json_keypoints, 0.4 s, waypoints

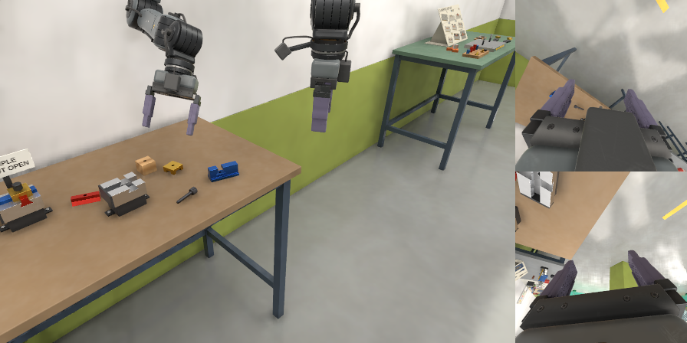R 580 -110 297, 52 -11 -85, -8 98 -17, 94. L 593 244 353, 0 0 -100, 100 -8 0, 94. Base. Camera 1291 230 644, -83 -15 -53, -17 99 -1
{"right": {"points": [517.5, -97.8, 398.8, 584.4, -166.5, 306.9, 575.8, -54.5, 287.6]}, "left": {"points": [593.2, 243.7, 473.0, 650.1, 238.8, 353.1, 536.5, 248.4, 353.0]}, "base": [0.0, 0.0, 0.000]}

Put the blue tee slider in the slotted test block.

{"right": {"points": [519.5, -95.3, 380.1, 626.6, -125.0, 307.3, 551.3, -55.3, 257.5]}, "left": {"points": [593.4, 243.6, 473.2, 650.3, 238.7, 353.2, 536.7, 248.3, 353.1]}, "base": [0.0, 0.1, 0.000]}
